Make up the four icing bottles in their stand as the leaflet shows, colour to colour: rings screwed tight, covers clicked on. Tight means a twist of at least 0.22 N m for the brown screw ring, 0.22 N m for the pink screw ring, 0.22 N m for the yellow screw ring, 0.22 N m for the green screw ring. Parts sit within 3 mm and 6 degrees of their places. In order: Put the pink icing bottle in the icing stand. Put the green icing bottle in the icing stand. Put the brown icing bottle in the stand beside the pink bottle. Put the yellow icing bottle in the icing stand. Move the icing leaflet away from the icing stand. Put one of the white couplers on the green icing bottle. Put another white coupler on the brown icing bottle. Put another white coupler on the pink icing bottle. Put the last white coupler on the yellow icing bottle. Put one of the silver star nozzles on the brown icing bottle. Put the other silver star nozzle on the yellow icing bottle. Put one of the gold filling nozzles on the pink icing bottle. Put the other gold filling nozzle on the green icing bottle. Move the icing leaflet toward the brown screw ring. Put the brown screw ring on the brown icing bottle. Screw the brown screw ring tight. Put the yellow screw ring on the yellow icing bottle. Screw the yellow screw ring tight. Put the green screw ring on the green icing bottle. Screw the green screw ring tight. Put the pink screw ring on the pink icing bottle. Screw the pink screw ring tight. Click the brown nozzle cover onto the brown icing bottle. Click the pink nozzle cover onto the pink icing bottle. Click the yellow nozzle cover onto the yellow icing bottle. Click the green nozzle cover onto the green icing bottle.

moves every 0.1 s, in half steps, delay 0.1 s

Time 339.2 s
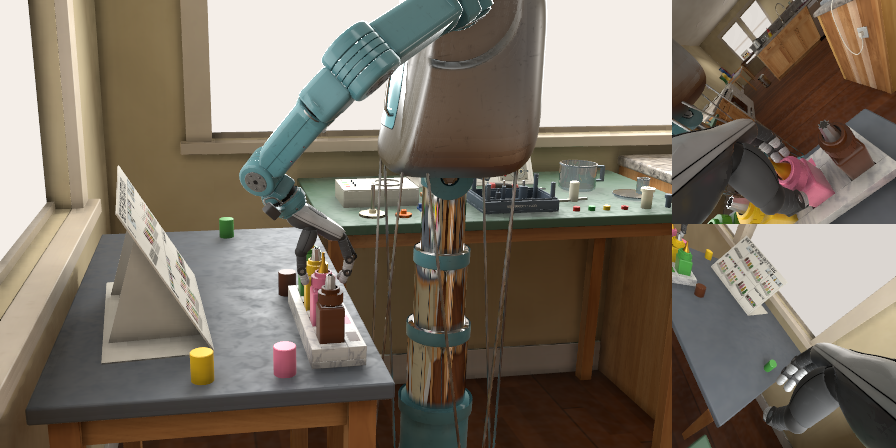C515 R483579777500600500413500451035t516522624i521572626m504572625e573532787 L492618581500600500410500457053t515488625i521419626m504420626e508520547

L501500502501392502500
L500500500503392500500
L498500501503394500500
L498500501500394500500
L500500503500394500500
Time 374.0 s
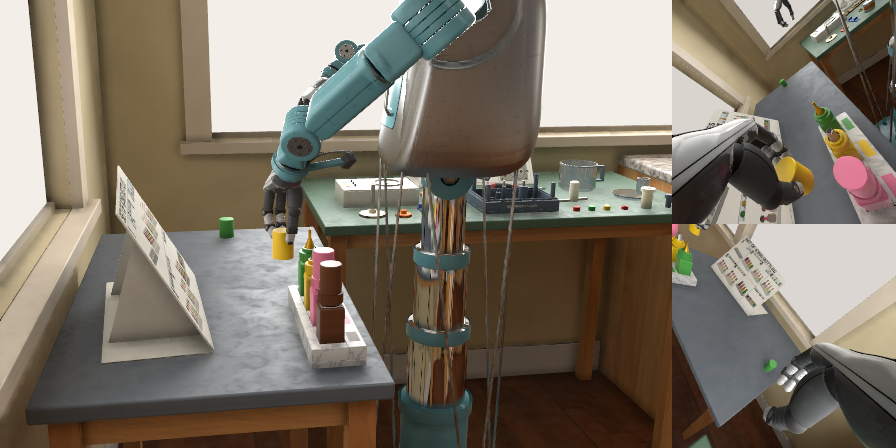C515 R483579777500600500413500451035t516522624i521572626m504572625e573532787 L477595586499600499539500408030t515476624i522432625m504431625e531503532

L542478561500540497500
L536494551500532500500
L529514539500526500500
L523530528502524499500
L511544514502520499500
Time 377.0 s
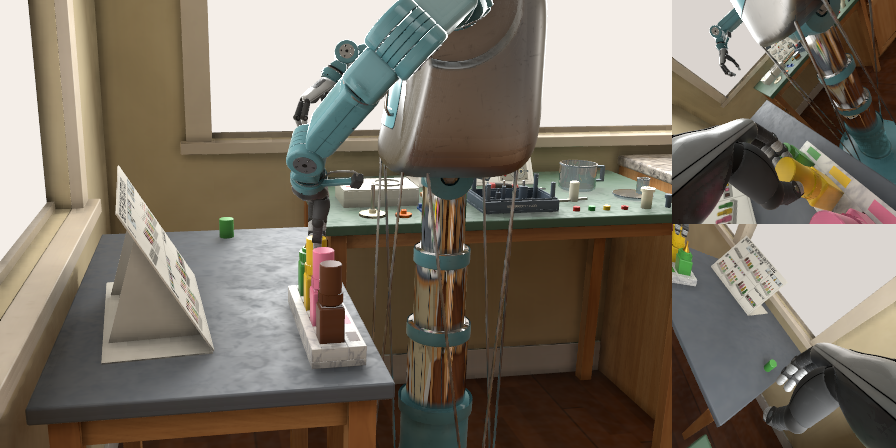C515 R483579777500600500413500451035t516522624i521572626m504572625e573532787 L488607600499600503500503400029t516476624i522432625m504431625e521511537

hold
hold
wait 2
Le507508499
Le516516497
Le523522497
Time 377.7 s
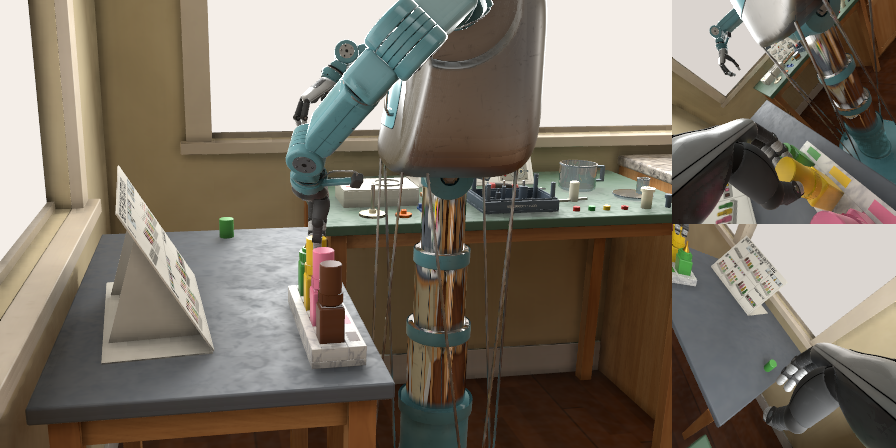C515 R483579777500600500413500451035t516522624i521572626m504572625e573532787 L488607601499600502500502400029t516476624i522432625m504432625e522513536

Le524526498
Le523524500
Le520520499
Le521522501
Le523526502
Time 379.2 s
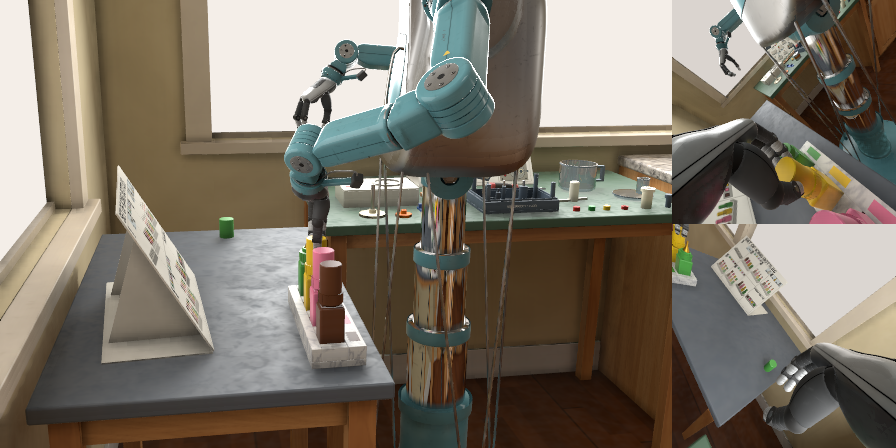C515 R483579777500600500413500451035t516522624i521572626m504572625e573533787 L488607600499600503500503400029t516476624i522432625m504431625e543536541

Le531550534
Le530552540
Le528554547
Le526554554
Le522554559
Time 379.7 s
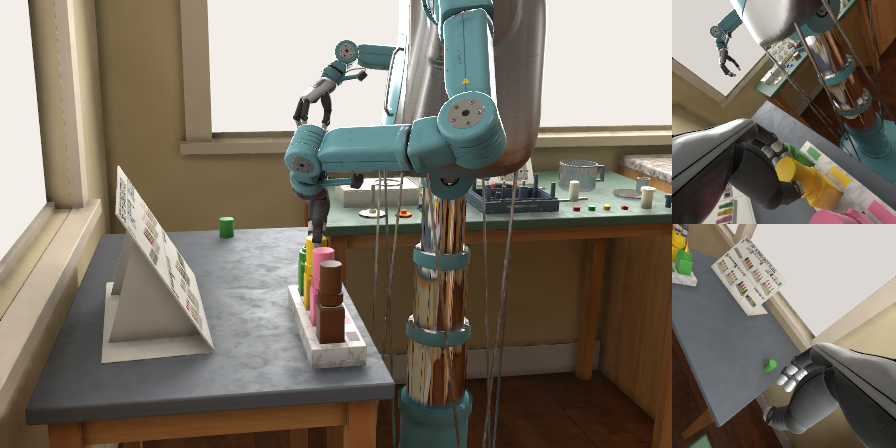C515 R483579777500600500413500451035t516522624i521572626m504572625e573532787 L488607600499600503500503400029t516476624i522432625m504431625e551550553

Le517552566
Rm500499500 Lt501475493i499517495m500509497e513548570
R491508495500504500500t499495500i500505500m500505500 Lt500488497i499508498m500504499e506534552
R474520487500508500500t499492500i500508500m500507500 L502502499t500501500i499500500m501500500
R454532478500514500500 L500502497500502500500i500499500m501499500
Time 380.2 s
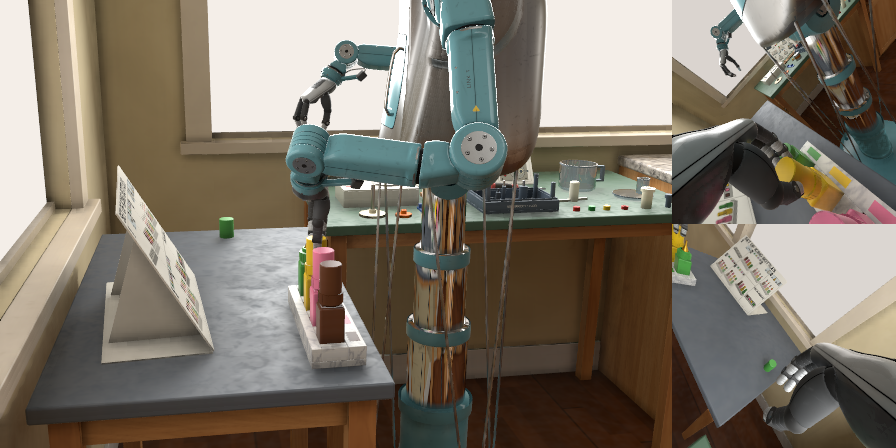C515 R481581776500600499412500453040t515520625i521574626m504575626e571533787 L488607601499600503500503400030t515477624i522432625m504431625e555560566

R438544471500520500500t500496500 L499502498500504500500t500501500i500498500m500498500
R430554467500524500500 Lt500501500i500498500m500498500
R424560464501526502500e436554472 L500498500t500503500i500497500m500497500
R422562460501526502500e435568455 L500486500t500508500i500491500m500491500
R420560459500526503500e432568444 L500470500t500506500i500493500m500493500
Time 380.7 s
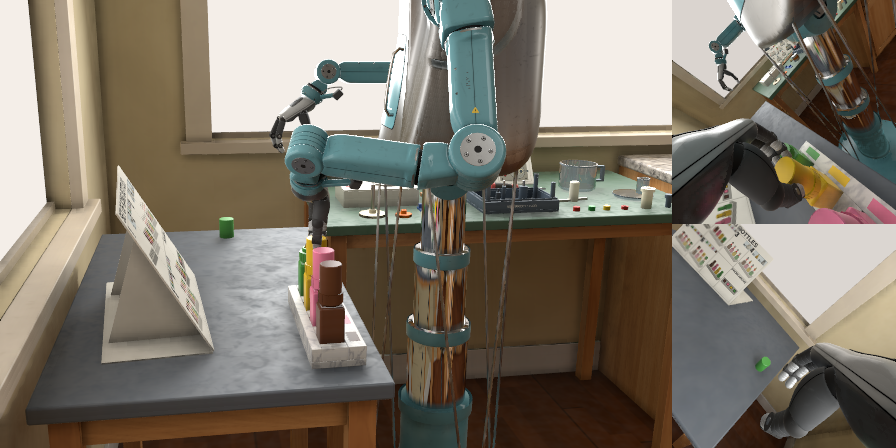C515 R464594768500600500404500471050t515514625i521579626m504579626e555544782 L488606600499600503498503400038t516480624i522427626m504427625e554560566

R419560460500526503500e432564435 L492460496500490500500i499496500
R419560460501526502500 L481458489499474498500
R420562462500526500500 L465458479499460498500
R422562460500526500500 L452458472500450500500
R424564461501526502500 L442458467500446500500e484508513
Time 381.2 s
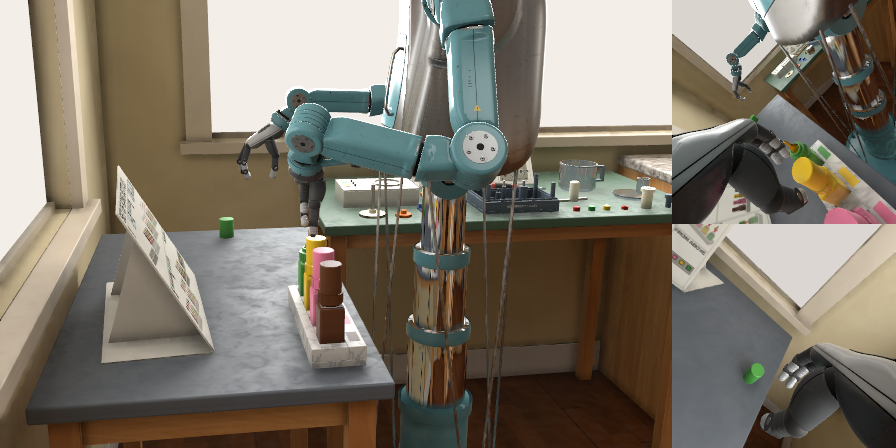C515 R442611758501600499400501495050t515514625i521579626m504579626e535558764 L483596597499600501520502402049t515485624i521421626m504421625e553559565

R427566464501526502500 L437460464499442498500
R438562468501522502500 L433462462499440498500
R450554473501518502500 L432464460499440498500
R468546482501514502500 L437468464497444500500
R484538490501510502500 L444470466498450501500
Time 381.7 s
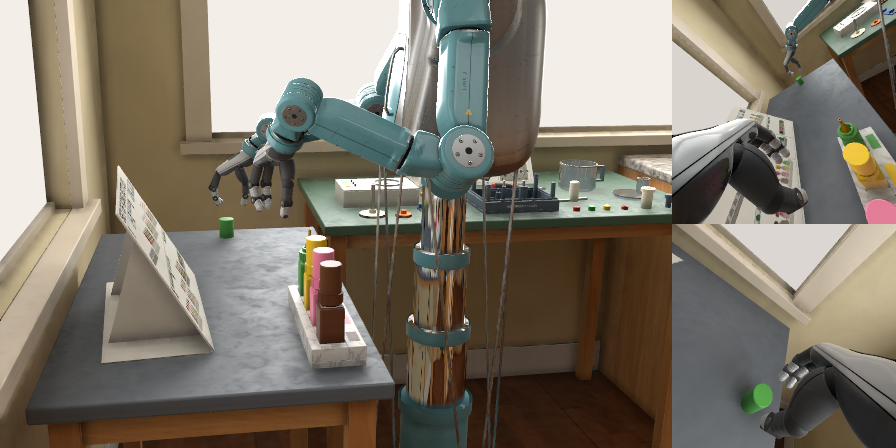C515 R425627750500600500401500515050t515514625i521580626m504579626e518559747 L465585587500600500568500427049t515485624i521421626m504421625e545561568

R495524497 L455476472500460500500
R499510498500502500500 L466482481500470500500
L478490489498482501500
L492496496498492501500
hold
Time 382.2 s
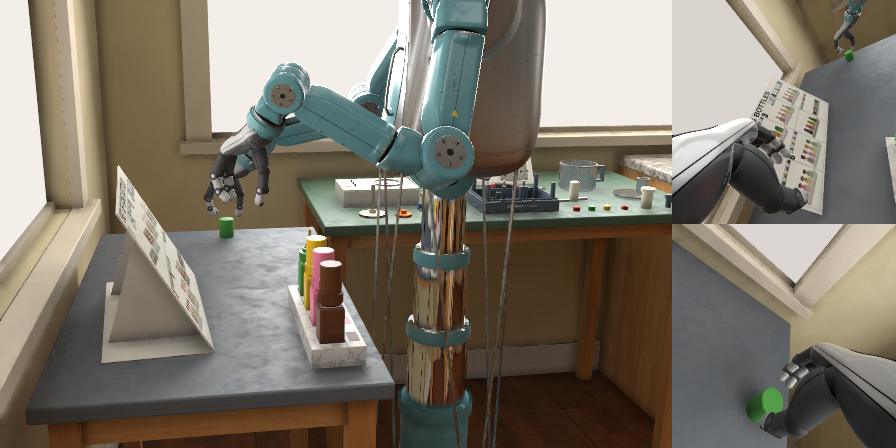C515 R424631749500600500402500518050t515514625i521580626m504579626e516559745 L456580581500600500586500449049t515485624i521421626m504421625e539561570

hold
R500502500 L500500500
R500516503
R498528504
R497528503
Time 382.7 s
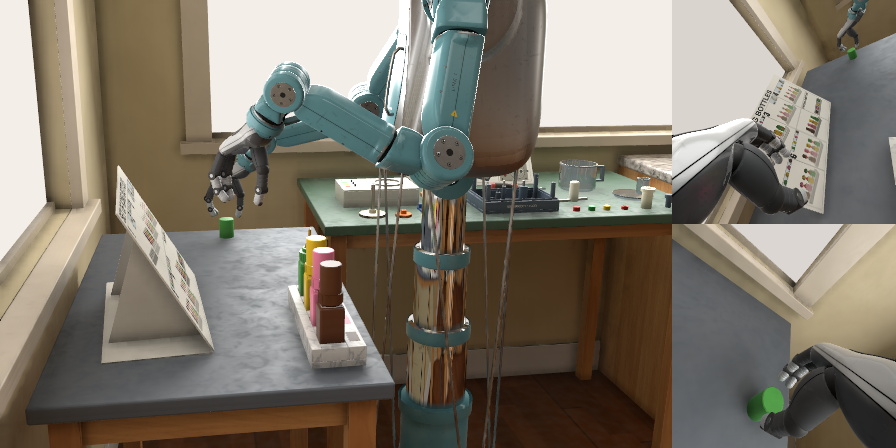C515 R424633750500600500402500518050t515514625i521580626m504579626e515558744 L456580581500600500586500450049t515485624i521421626m504421625e540561570

R498522501
hold
hold
R500500500
hold
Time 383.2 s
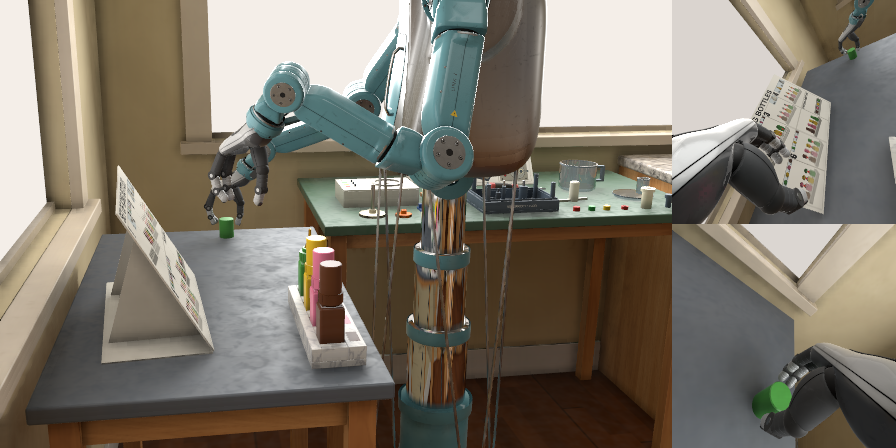C515 R424637750500600500402500518050t515514625i521580626m504579626e513558743 L456580581500600500586500450049t515485624i521421626m504421625e540561570

Rt500504500i500497500m500497500
Rt500506500i500495500m500495500
R500502500t500506500i500495500m500495500
R498504501t500505500i500494500m500495500
R498504501t500504500i500494500m500495500
R500504500t500504500i500494500m500495500
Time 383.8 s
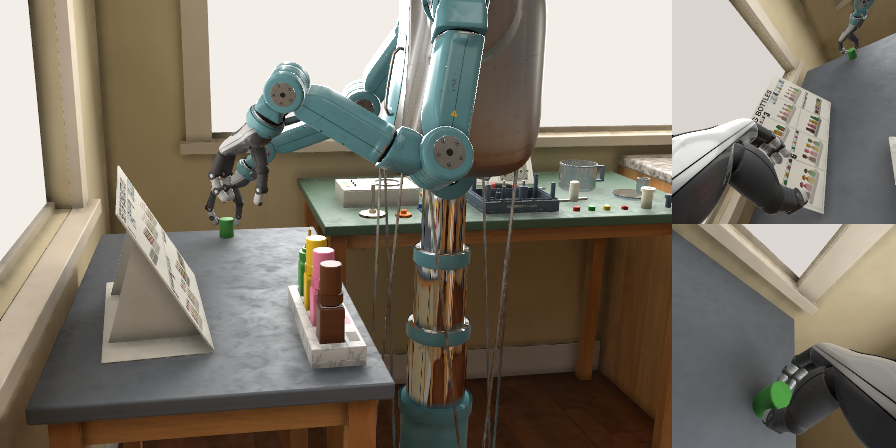C515 R424638750500600500402500518037t515521625i521573626m504572626e512557743 L456580581500600500586500450049t515485624i521421626m504421625e540561570

Rt500500499m500495500
Ri500499500m500494500
Rt501507499i500495499m500498499
Rt502519496i499489497m500497498
Rt502527493i499484495m500495497
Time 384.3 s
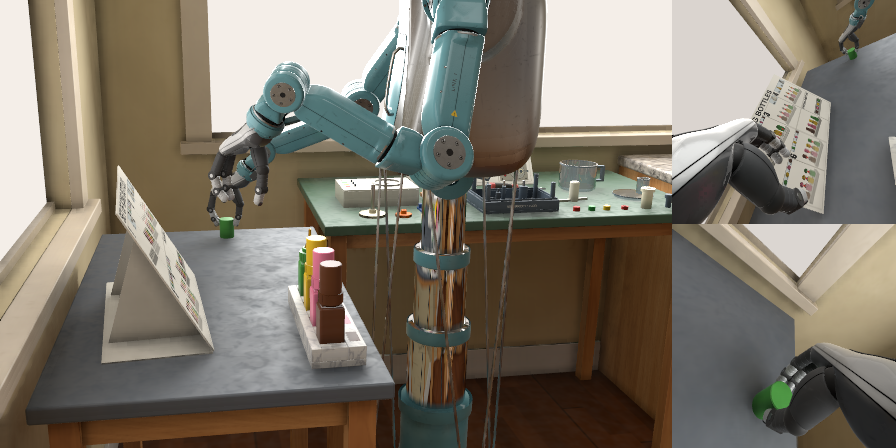C515 R424638750500600500402500518032t515521624i521569626m504568625e512557743 L456580581500600500586500450049t515485624i521421626m504421625e540561570

R500498500i499484495m500493497
R500482497498498501500t502525493i500483495
R502466493498496501500
R513458474500490500500t503526493i499483495
R525456451500482500500t503527492
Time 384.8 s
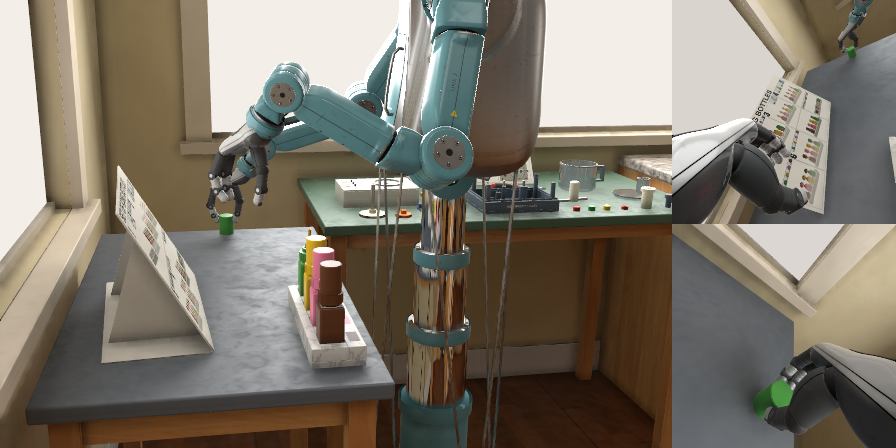C515 R424633749500600500401500516030t514523624i522569626m504567625e517560745 L456580581500600500586500450049t515485624i521421626m504421625e540561570

R535458428500476500500t503528491i499482494m500492497
R539462414500472500500
R544466408500470500500
R544466405500470500500
R543468404499470498500
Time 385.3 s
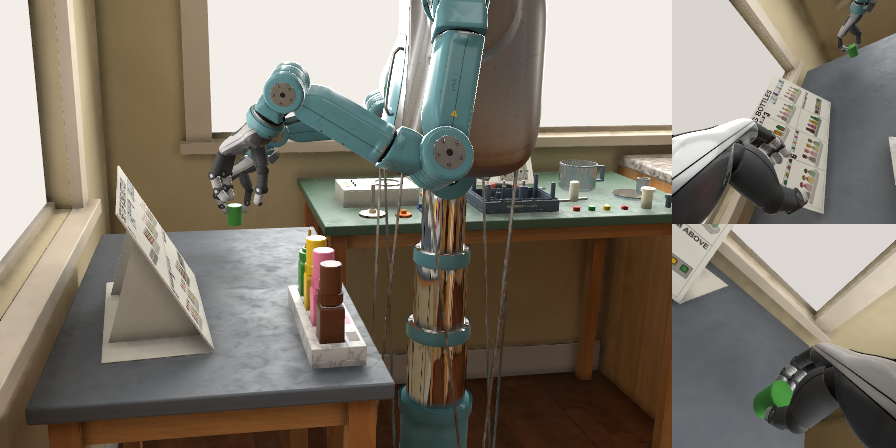C515 R435623727499600500400499492030t514524624i522569625m504568625e530565745 L456580581500600500586500450049t515485624i521421626m504421625e539561570

R543470404499472498500
R543470404499472498500
R543468404500470500500
R543468404500470500500
R544470405499470498500
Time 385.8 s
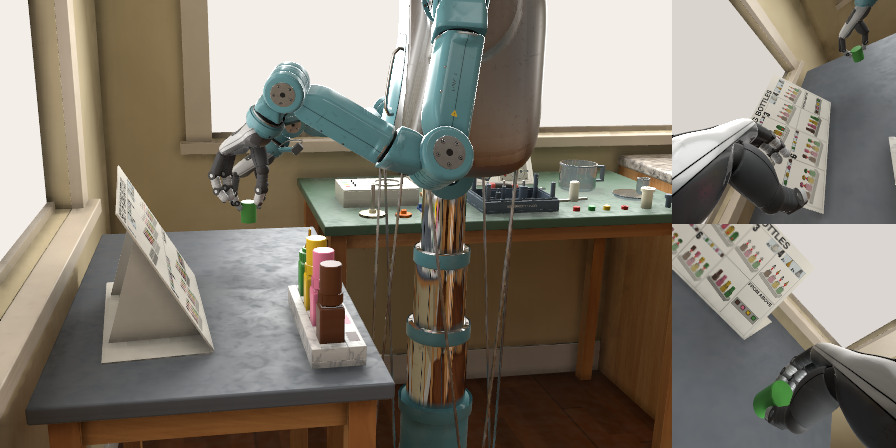C515 R446614701499600500406499465030t514524624i522569625m504568625e534567741 L456580581500600500586500450049t515485624i521421626m504421625e539561570

R544470405499472498500
R544470405499472498500
R544470405500470500500t504527492i498481494m501492498e480498491
R546470404500470500500e472494494
R544472405499472498500e459490494
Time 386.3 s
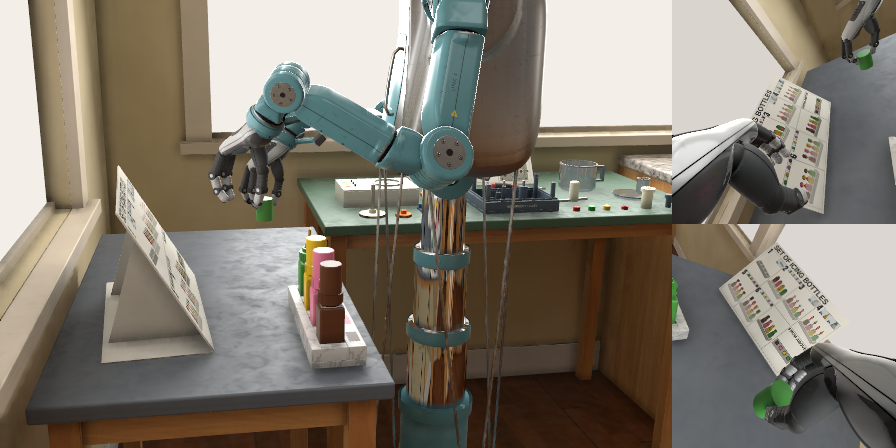C515 R459606675499600500419500441030t514523624i521569625m504568625e531567736 L456580581500600500586500450049t515485624i521421626m504421625e539561570

R543470404499472498500e450486492
R544470405499470498500e456488477
R544468405499470498500e468492457
R546468404499472498500e476494445
R546470404500472500500
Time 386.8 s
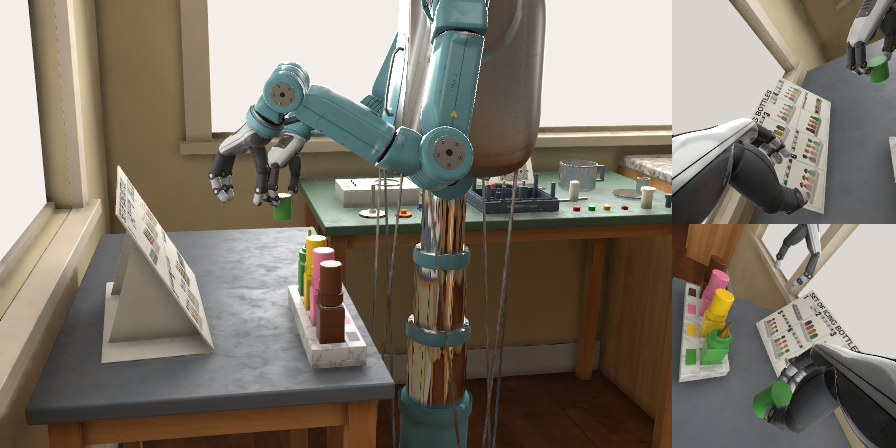C515 R471597649500600500438500422030t515523624i521569625m504567625e521564727 L456580581500600500586500450049t515485624i521421626m504421625e539561570

R546472404500472500500
R543474406498472501500e471482441
R537484416497474500500e458474457
R531496431499478498500e454470468
R522512454499484498500e463474483
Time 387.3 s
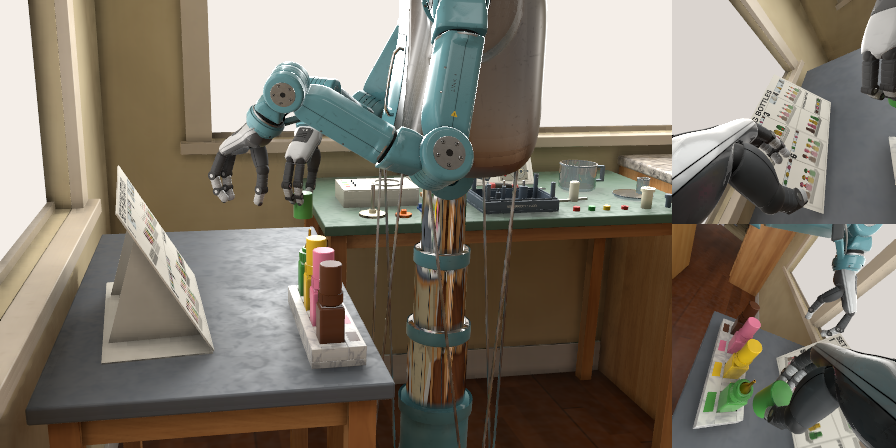C515 R482592625500600500459500409030t515523624i521569625m504567625e512559713 L456580581500600500586500450049t515485624i521421626m504421625e539561570

R513528474500490500500e473482496
R507542489e481488505
R502546496e486492509
R498536501e491494508
R498524501e492496506
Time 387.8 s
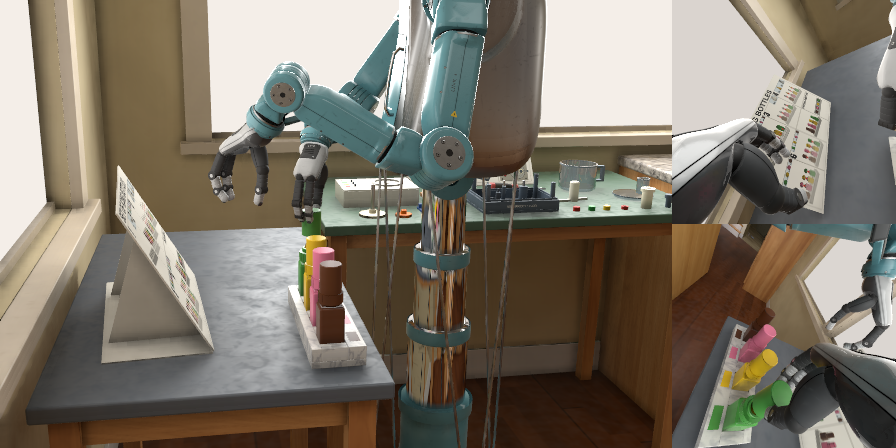C515 R485601620500600500465500406030t515523624i521569625m504567625e507555713 L456580581500600500586500450049t515485624i521421626m504421625e539561570

Re495498504
R500504500
hold
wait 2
R499502498
R497504497e490490500
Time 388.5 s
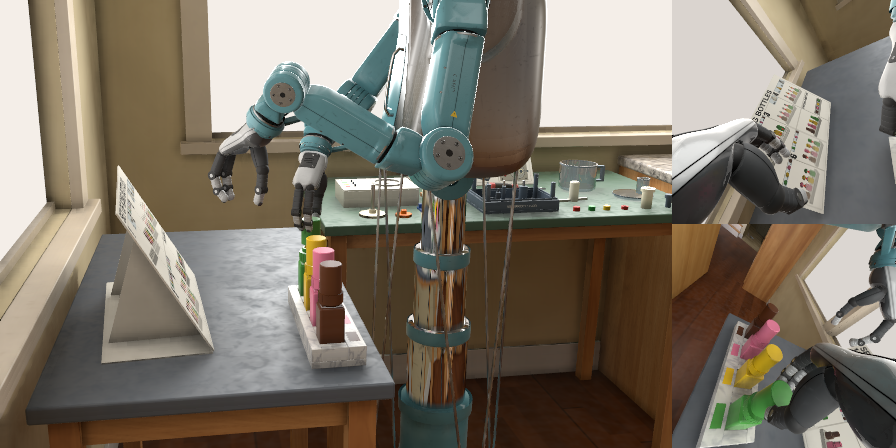C515 R484603620500600500465500406030t515523624i521569625m504567625e506555714 L456580581500600500586500450049t515485624i521421626m504421625e539561570

R497506497e486488501
R497510500e487490503
R499510498e490492503
R500510500e491492502
R500510500e491494502
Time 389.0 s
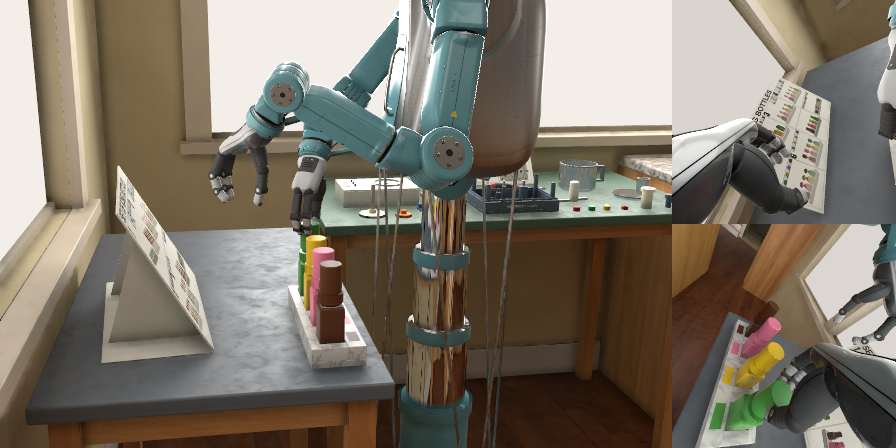C515 R484605619500600500465500406030t515523624i521569625m504567625e503552714 L456580581500600500586500450049t515485624i521421626m504421625e539561570

R501512502e494494502
R500510500e497498503
R500510500
R500514500
R498518501500500500500
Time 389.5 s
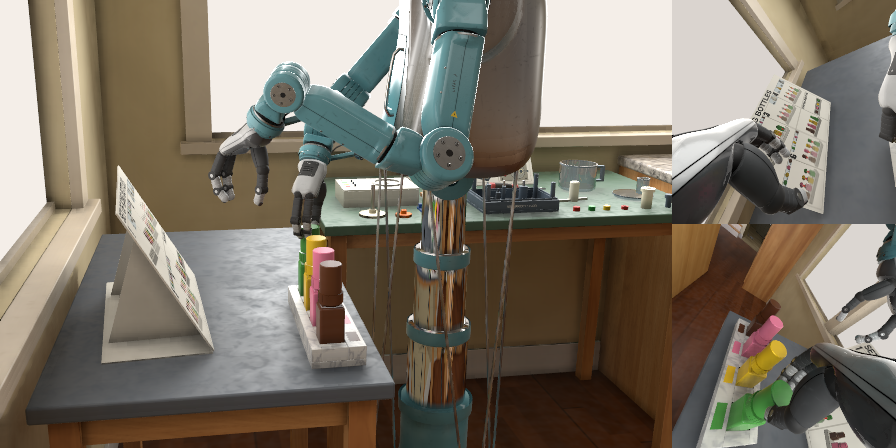C515 R484607619499600499465499406030t515523624i521569625m504567625e502552714 L456580581500600500586500450049t515485624i521421626m504421625e539562570

R498520501
R499500498
R498500501
hold
hold
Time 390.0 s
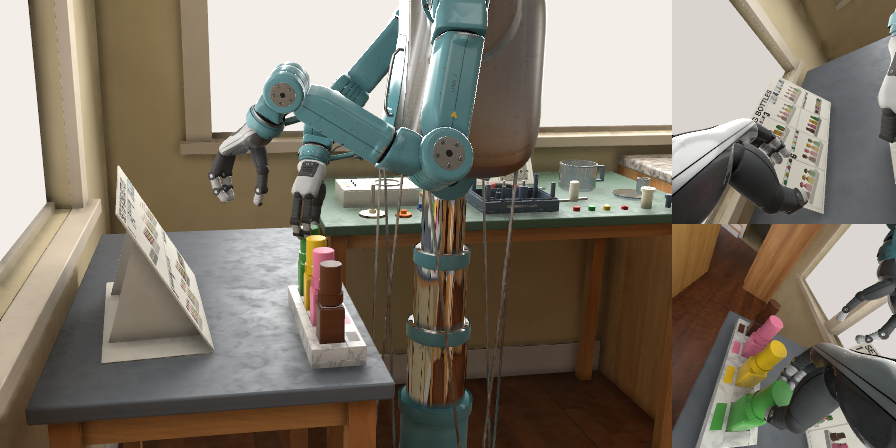C515 R484607619500600499465499406030t515523624i521569625m504567625e502552714 L456580581500600500586500450049t515485624i521421626m504421625e539562570

R501502502
R500502500
hold
Rt502524493i499484495m500493497
R500502503t501510498i500493499m500497499
R500502503500502500500t500499500i500501500m500501500
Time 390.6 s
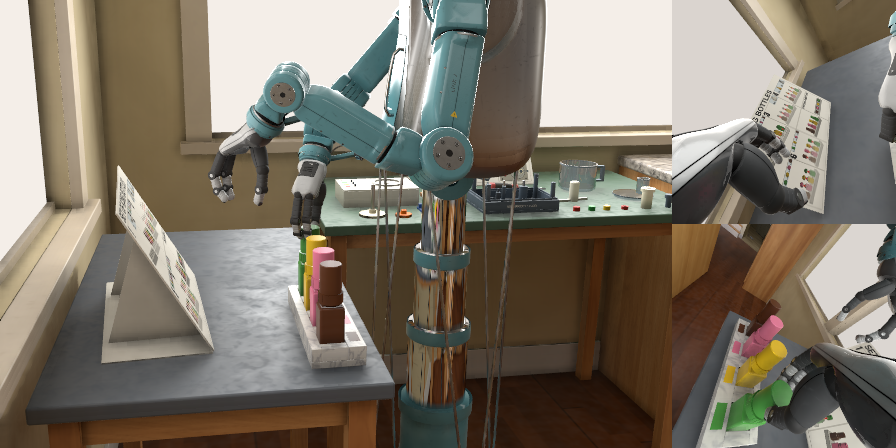C515 R484607619500600499465499406030t515523624i521569625m504567625e502552714 L456580581500600500586500450049t515485624i521421626m504421625e539562570

R500502500500504500500t500499500i500501500
Rt500499500i500502500m500502500
R500500500t500498500i500502500m500502500
R500496500t500496500i500504500m500505500
R500482500t501493500i500508500m500509500e487490503
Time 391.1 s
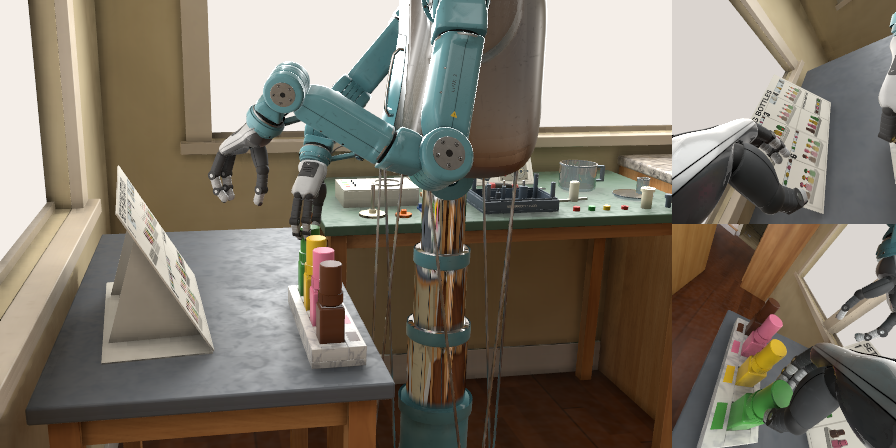C515 R484607619500600500464499407038t515519624i521573626m504571625e503552714 L456580581500600500586500450049t515485624i521421626m504421625e539562570

R498466501500502500500t501495500i500506500e481484505
R496462514500504500500e484488515
R491466530500508500500e488494530
R482470554500512500500
R475474577500514497500
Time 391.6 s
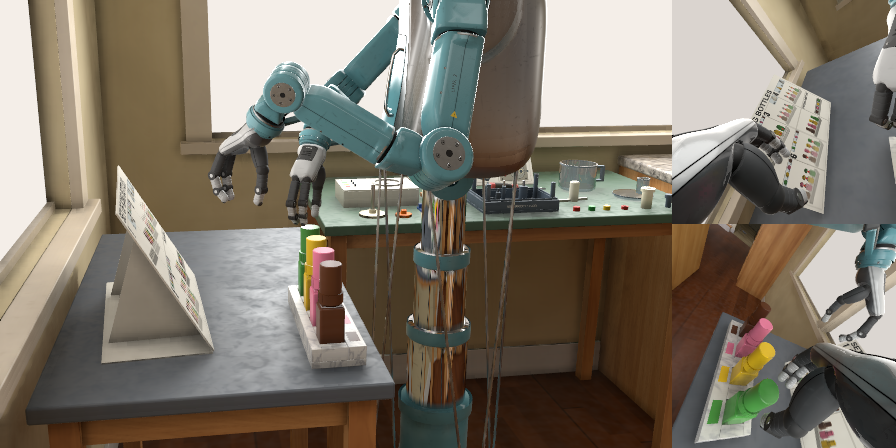C515 R482598626499600499458499409049t515514624i521578626m504579625e499550721 L456580581500600500586500450049t515485624i521421626m504421625e539562570

R471480591502516499500
R470484596500516500500
R470488599500518500500
R468490600502518499500
R468490600502518499500
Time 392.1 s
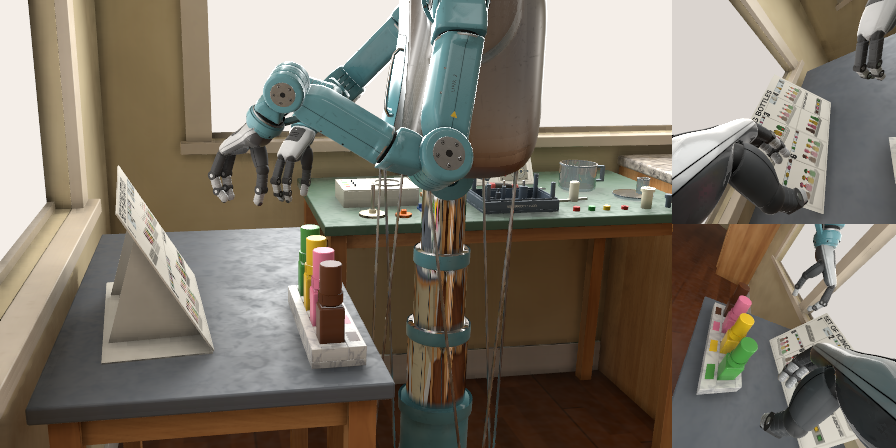C515 R474594652500600499444499417049t515514624i521578626m504579625e501549744 L456580581500600500586500450049t515485624i521421626m504421625e539562570

R467490599500518500500e514474581
R467490599500518500500
R465490600502516499500
R468492600502516499500
R468490600500518500500
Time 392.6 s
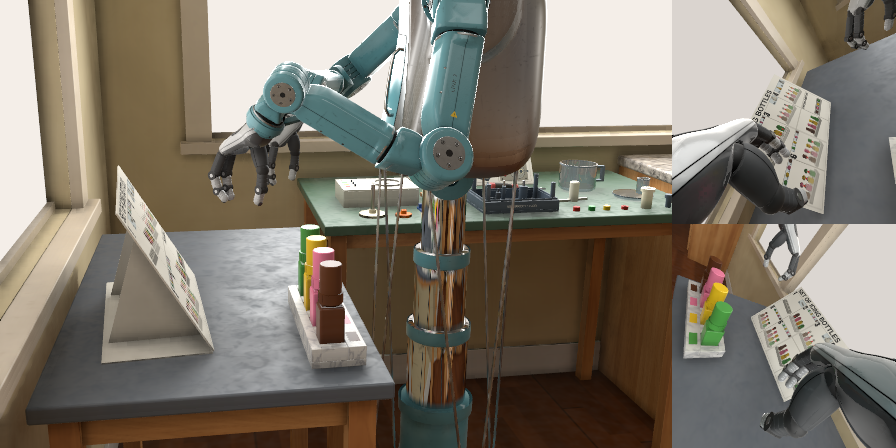C515 R464591682500600500430500428049t515514624i521578626m504579625e507541766 L456580581500600500586500450049t515485624i521421626m504421625e539562570

R468490600500518500500
R468490600502518499500
R468490600502518499500
R467490599500518500500
R467490599500518500500
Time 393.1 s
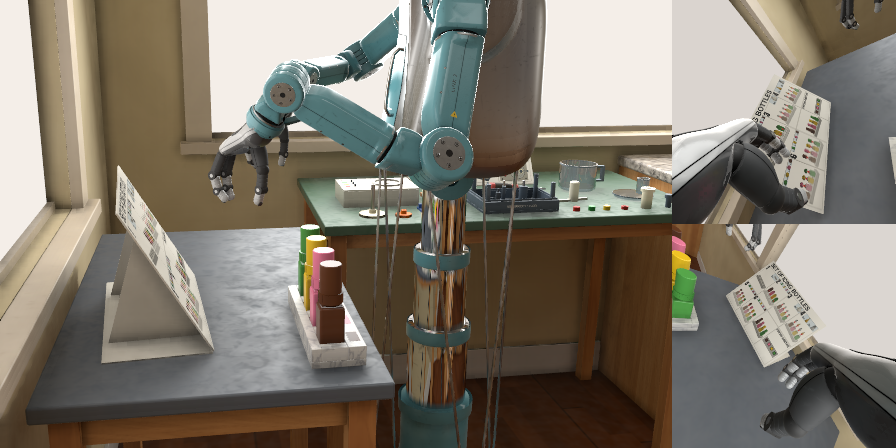C515 R456588706500600500420500440049t515514624i521578626m504579625e516531781 L456580581500600500586500450049t515485624i521421626m504421625e539562570

R467488599501518502500
R467488599501518502500
R470490599502516499500e522458531
R472492589502514499500
R476492576500514500500
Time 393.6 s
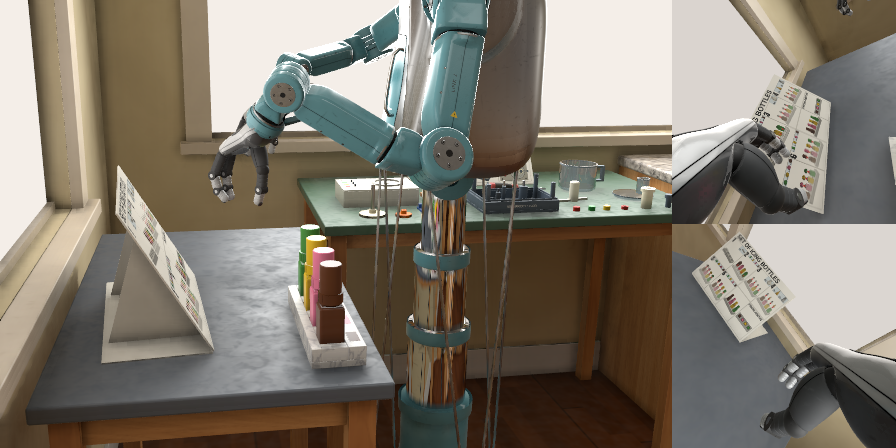C515 R448585732500600500412500453049t515514624i521578626m504579625e523521790 L456580581500600500586500450049t515485624i521421626m504421625e539562570

R483494558500512500500
R487496544500508500500
R492498525
hold
hold
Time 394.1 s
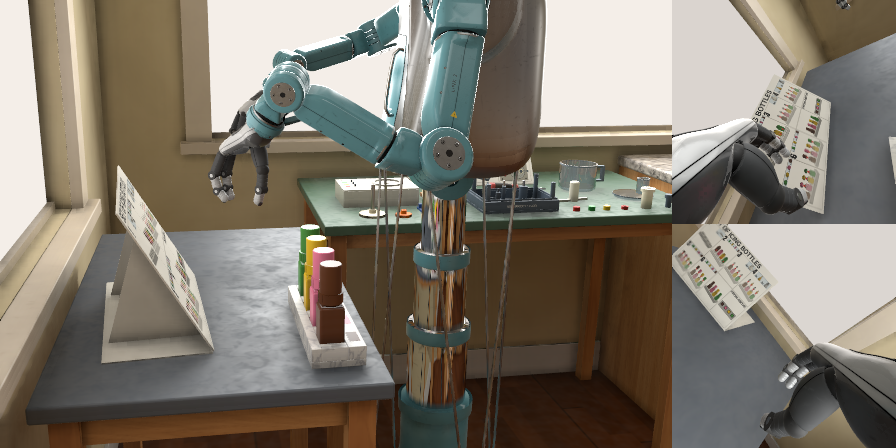C515 R445584742500600500409500458049t515514624i521578626m504579625e525518792 L456580581500600500586500450049t515485624i521421626m504421625e539562570

hold
hold
hold
hold
hold
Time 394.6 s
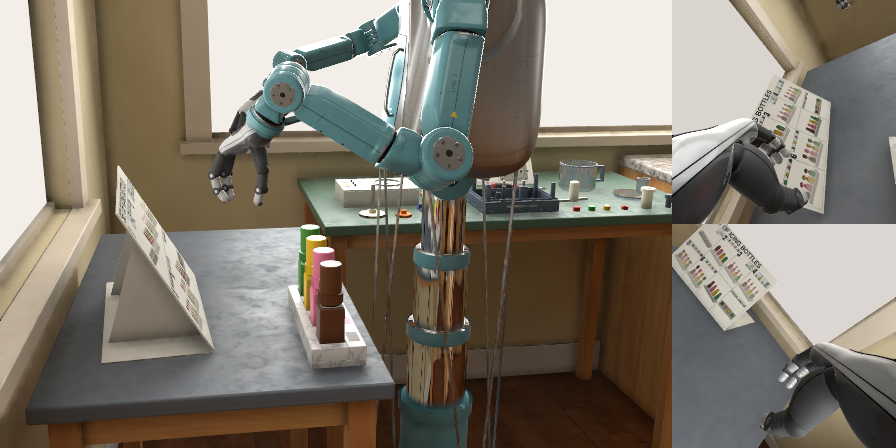C515 R445584742500600500409500458049t515514624i521578626m504579625e525518792 L456580581500600500586500450049t515485624i521421626m504421625e539562570

hold
hold
hold
hold
hold
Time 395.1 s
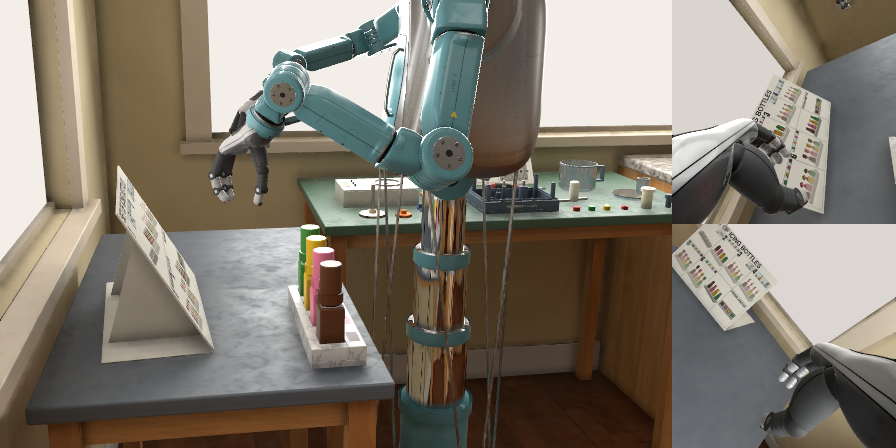C515 R445584742500600500409500458049t515514624i521578626m504579625e525518792 L456580581500600500586500450049t515485624i521421626m504421625e539562570

done
